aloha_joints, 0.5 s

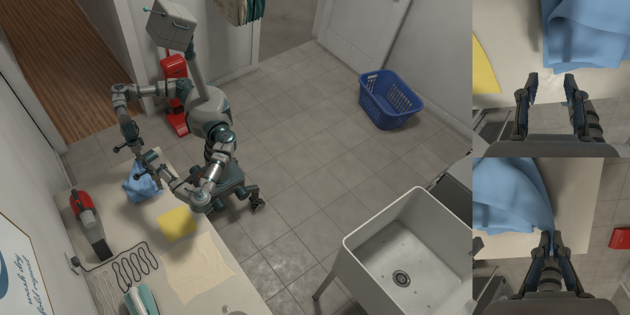R joints 105 25 -84 108 -84 96 -95, 452 -37 872, 0 1 -100, -2 -100 -1, 4. L joints 99 44 -82 122 91 -96 70, 428 148 835, 0 0 -100, -14 -99 0, 42. Torso joints 205. Base. Camera 596 1156 2310, -32 -51 -80, -85 53 0
[1.721, 0.765, -1.438, 2.130, 1.594, -1.678, 1.221, 0.43, 1.836, 0.432, -1.467, 1.886, -1.467, 1.670, -1.659, 0.04, 0.205, 0.000, 0.000, 0.000]

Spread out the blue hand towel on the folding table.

[1.703, 0.721, -1.445, 2.116, 1.573, -1.663, 1.302, 0.43, 1.832, 0.451, -1.469, 1.897, -1.464, 1.677, -1.681, 0.00, 0.205, 0.000, 0.000, 0.000]
